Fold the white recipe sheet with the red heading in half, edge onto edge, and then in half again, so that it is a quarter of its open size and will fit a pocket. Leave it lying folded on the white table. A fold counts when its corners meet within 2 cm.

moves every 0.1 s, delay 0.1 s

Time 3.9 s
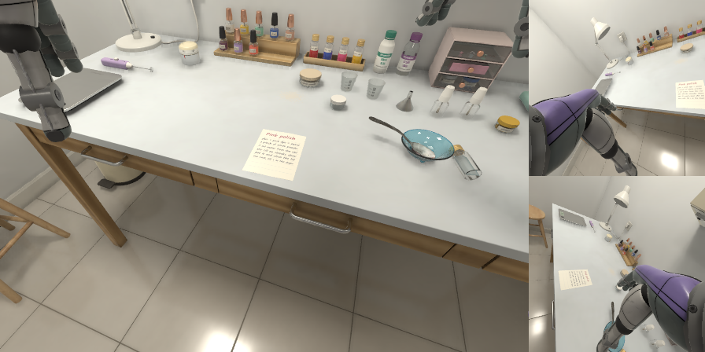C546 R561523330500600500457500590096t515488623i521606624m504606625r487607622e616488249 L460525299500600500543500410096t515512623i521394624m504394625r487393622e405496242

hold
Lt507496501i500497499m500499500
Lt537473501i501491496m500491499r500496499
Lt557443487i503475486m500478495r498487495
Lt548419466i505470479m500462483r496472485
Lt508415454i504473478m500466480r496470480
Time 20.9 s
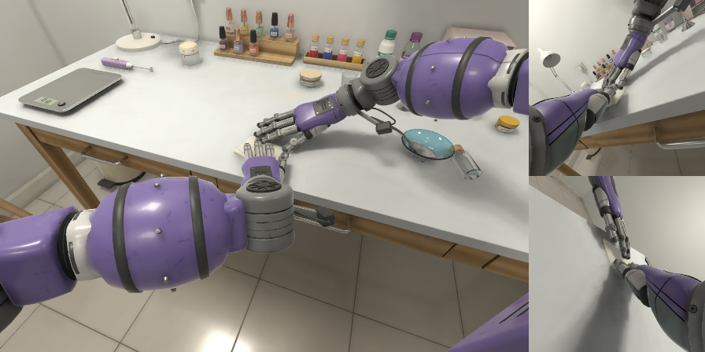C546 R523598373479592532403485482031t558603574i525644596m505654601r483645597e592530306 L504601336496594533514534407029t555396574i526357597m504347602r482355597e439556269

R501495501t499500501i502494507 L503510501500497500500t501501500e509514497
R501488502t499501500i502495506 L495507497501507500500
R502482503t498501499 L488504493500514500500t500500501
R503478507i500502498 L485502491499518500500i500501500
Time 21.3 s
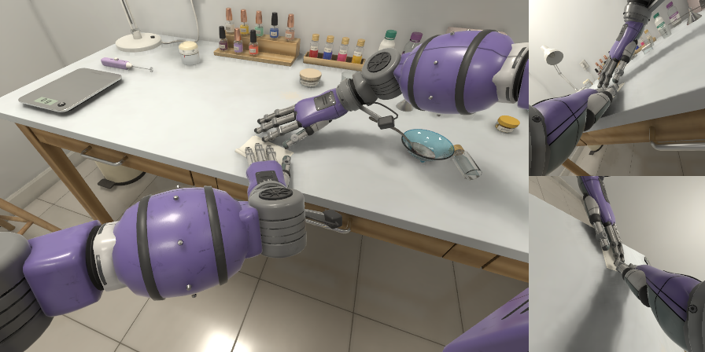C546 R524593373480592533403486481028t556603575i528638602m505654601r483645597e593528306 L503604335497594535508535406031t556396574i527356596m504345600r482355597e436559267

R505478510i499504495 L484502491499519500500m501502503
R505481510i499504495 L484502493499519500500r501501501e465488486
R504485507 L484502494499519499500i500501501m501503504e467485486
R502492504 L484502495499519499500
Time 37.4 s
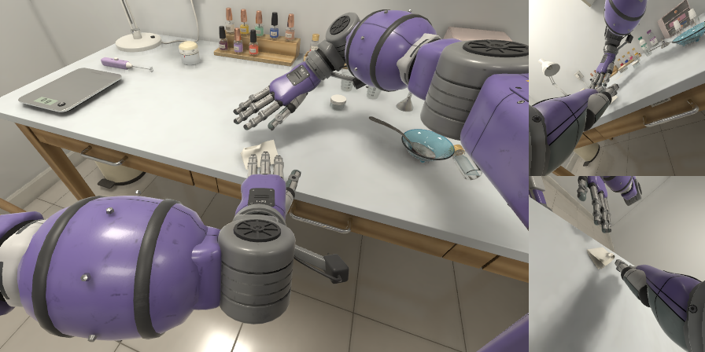C546 R509587380474594523412487454028t556604574i526641600m504654602r483645597e568535316 L504592313501594534498534406029t555396575i527357597m504347602r482355598e428548267

R492497494500517501500 L493497485
R494498493500516501500 L494497488
R496499495500511501500 L496499492
hold
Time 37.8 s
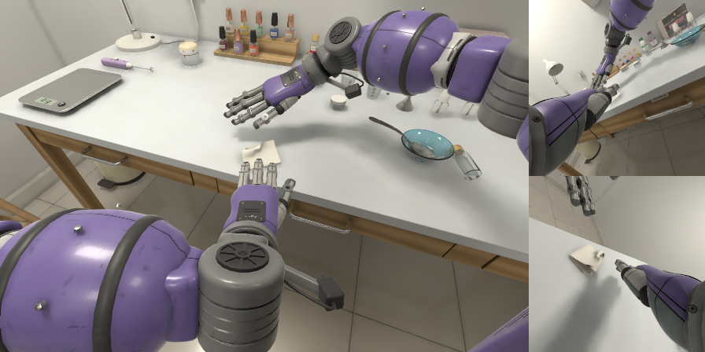C546 R507587378479594529404487474028t556604574i526641600m504654602r483645597e578533313 L502591308501594534498534406029t555396575i527357597m504347602r482355598e425548266

R500500500
hold
L500500502
L498501516500502500500
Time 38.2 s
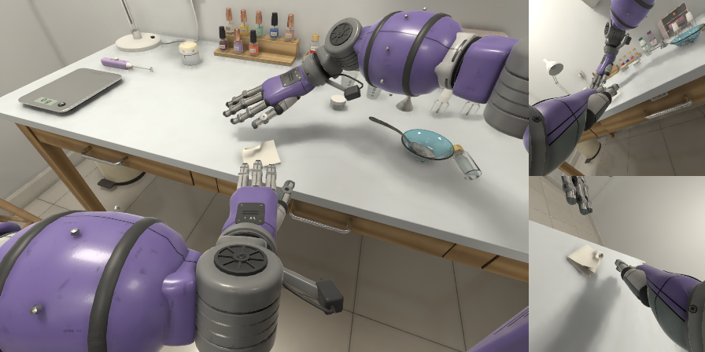C546 R507586378479594529404486475028t556604574i526641600m504654602r483645597e579533313 L502591308501594534498534406029t555396575i527357597m504347602r482355598e425548266

L494502531500504500500e493492498
L493504538500505500500e492491498
L494505538500506499500e494494498
L495507531500506499500e495497498
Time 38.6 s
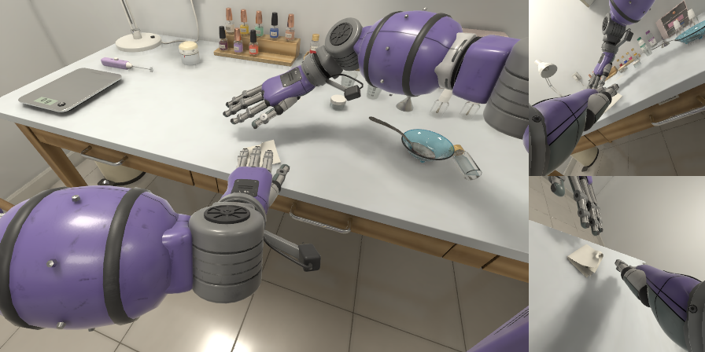C546 R507586378479594528404486475028t556604574i526641600m504654602r483645597e579533313 L499592323503594533491534406029t555396575i527357597m504347602r483355598e423545265

L495508521501505500500
L496510512501503500500
L498510505
L499510503
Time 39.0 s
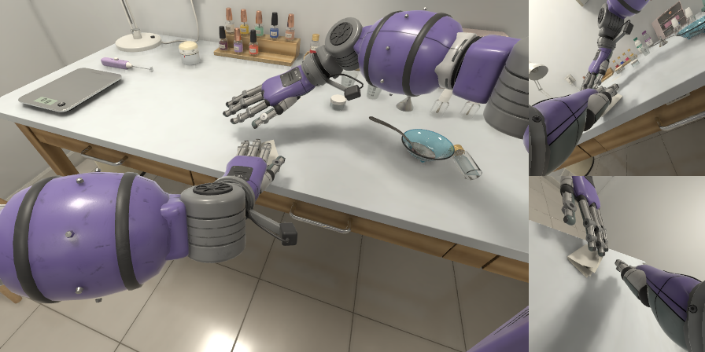C546 R507586378479594528404486475028t556604574i526641600m504654602r483645597e579533313 L498596329505594534487534407029t555396575i527357597m504347602r483355598e422546264

L500510503
L500509502
L499509502
L499506501
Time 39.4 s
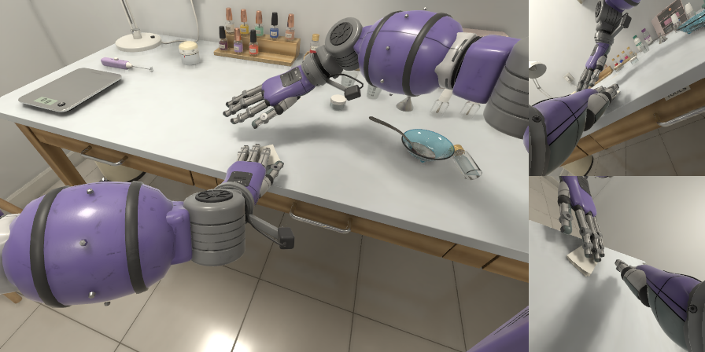C546 R507586378479594528404486475028t556604574i526641600m504654602r483645597e579533313 L498600330505594534487534407029t555396575i527357597m504347602r483355597e422549264

L500503500
hold
hold
L500504500
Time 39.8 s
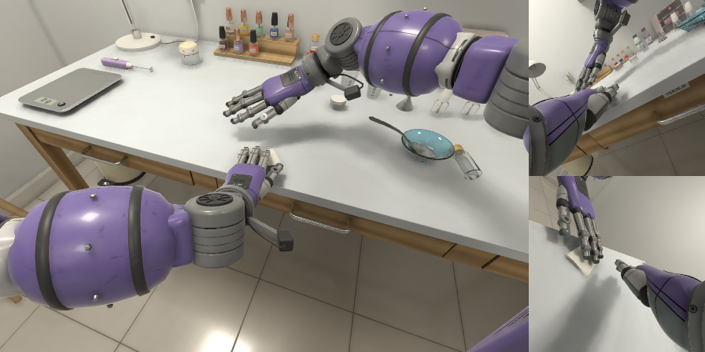C546 R507586378479594528404486475028t556604574i526641600m504654602r483645597e579533313 L498601330505594534487534407029t555396575i527357597m504347602r483354597e423550264

L500507499r500501501
L500510499e501502500
L500510500r500502501
L500507500r499503503
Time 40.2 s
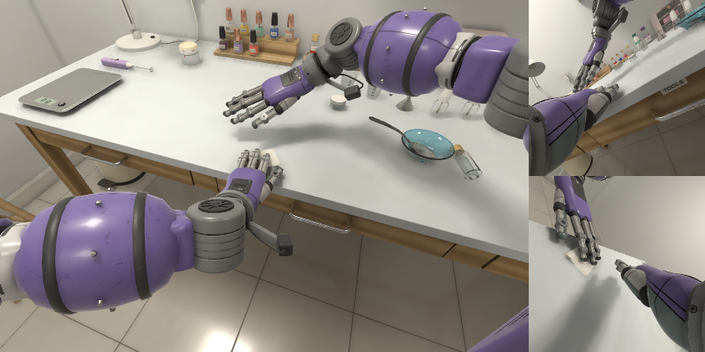C546 R507586378479594528404486475028t556604574i526641600m504654602r483645597e579533313 L498604330505594535487535407030t555396575i527356596m504345600r483354596e423551264

L500504499m501502502
L500497499i499501502m501503503
L500490500m501504504r500503504
L500483500m501503503
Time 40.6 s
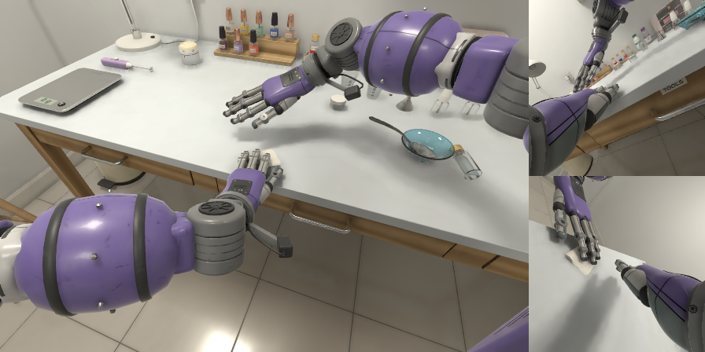C546 R507586378479594528404486475028t556604574i526641600m504654602r483645597e579533313 L498602330505594534487535407030t555396575i527356596m504347602r482356598e423550263

L500478499m500500501r500500501
L502480494m500499499r500499499e497486502
L504485488m500499499r500499498e499489502
L505491480e496495499
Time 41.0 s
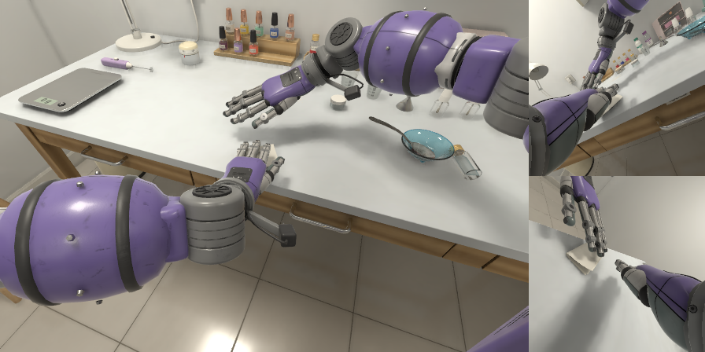C546 R507586378479594528404486475028t556604574i526641600m504654602r483645597e579533313 L499594327505594534487534407029t555396575i526357597m505347602r482356599e422545264

L504496477
L502498485
hold
hold
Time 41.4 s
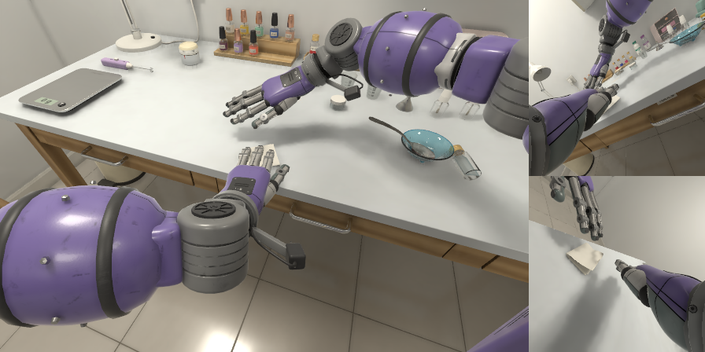C546 R507587378479594528404486475028t556604574i526641600m504654602r483645597e579533313 L500593321505594534487534407030t555396575i526357597m505347602r482355597e421546264

hold
L496512502500502500500
L491523504500504500500
L492526503
L498523502e500510497
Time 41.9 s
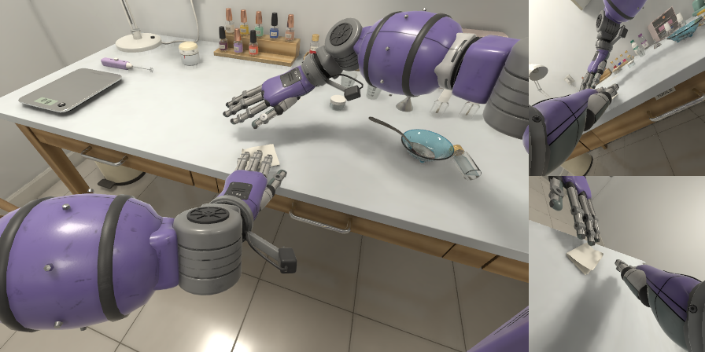C546 R507587378479594528404486475028t556604574i526641600m504654602r483645597e579533313 L497599322506594534484534407030t555396575i526357597m505347602r482355597e419550261

L500524500
L500526500
L499522499498500500500i501501501r500502503
L499514499m500507509r501505507
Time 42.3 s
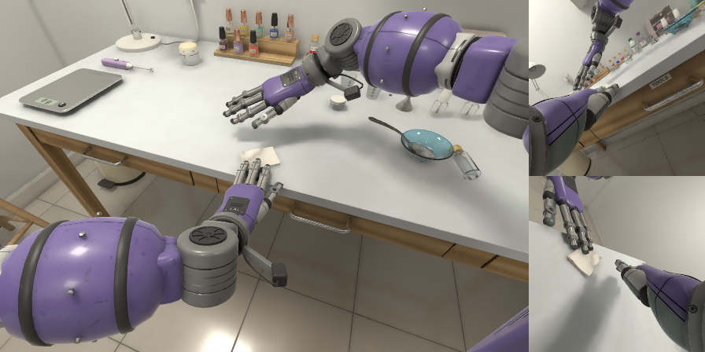C546 R507586378479594529404486475028t556604574i526641600m504654602r483645597e579533314 L497606323507593537484538409034t555396574i526353593m504341595r482351591e420554260

L499502499m500509511r501507510
L499489499m500510512r501508511e499483506
L500481499i501505506m500510512r501508510e498478507
L503478500m499508509r500504505e501480508
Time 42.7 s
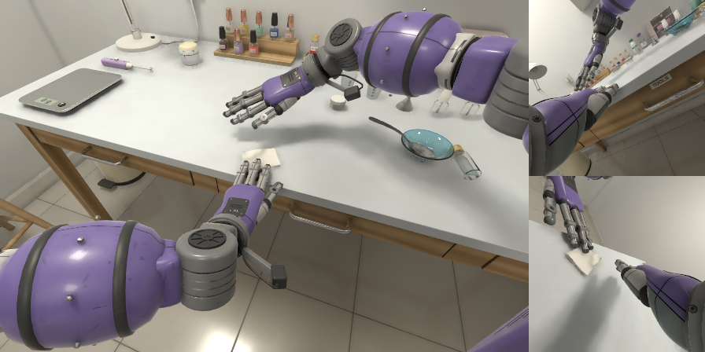C546 R507587378479594528404486475028t556604574i526641600m504654602r483645597e579533313 L497603322507593536484537408030t555396574i527356596m505347602r482356599e419550261

L516484504i500501501m499503503r500499498e512489512
L527495507i499499499m500497497e523499515
L521509505m500495495r500497496e520508509
L508520502m500496495r500497496e511513502
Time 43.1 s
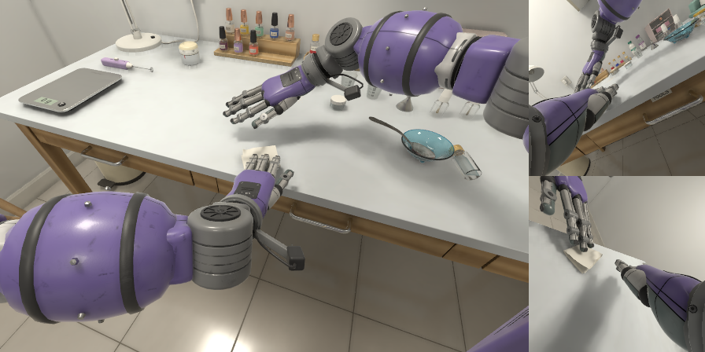C546 R507586378479594528404486475028t556604574i526641600m504654602r483645597e578533313 L505599324506594534484534407028t555396575i527357597m504350605r483359602e426549265

L501527501e504516497
R500500500 L500528500m500499499r499497496e503516496
L499523499r500499499
L499515499m500505507r500502502
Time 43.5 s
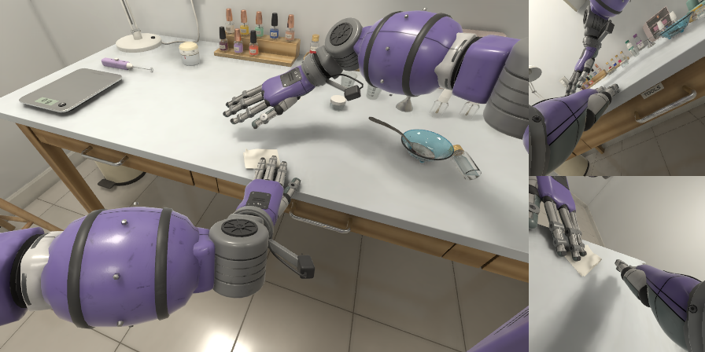C546 R507586378479594529404486475028t556604574i526641600m504654602r483645597e579533314 L506606325507592538484539409033t555395574i526353593m504342595r482351592e427555265

L499502499i501504505m501507509r500504504
L499490499m501509511r500505505
L499480499t501501501i501505506m501509510r500504504
L499474497m500507508r500502501e496479505
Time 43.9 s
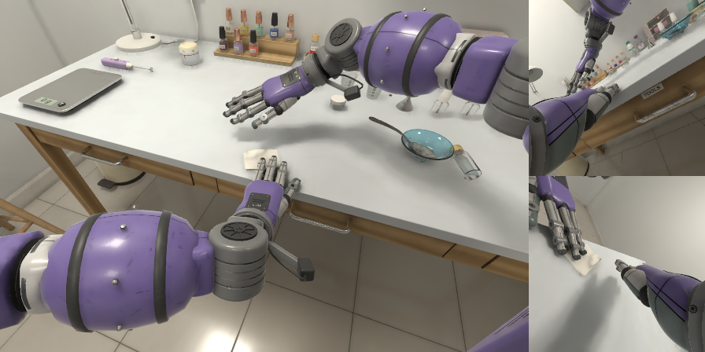C546 R507587378479594528404486475029t556604574i526641600m504654602r483645597e579533313 L506603324506593536484536408029t555396574i527356597m505347602r482355598e426552265

L498473488i499500500m500501501e493480502
L497476477i500499498m500497497e490485499
L496482470m500496495e489492496
L495489471i500499499e490496495
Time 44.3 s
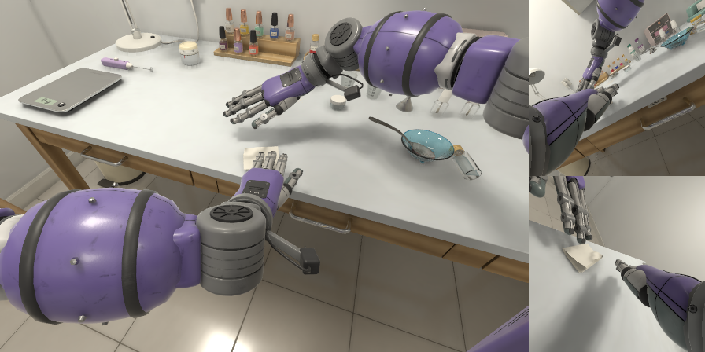C546 R507586378479594528404486475029t556604574i526641600m504654602r483645597e579533313 L505593317506594534484535408028t556396575i527357597m505349604r483358601e423546265

L496494481
hold
hold
hold
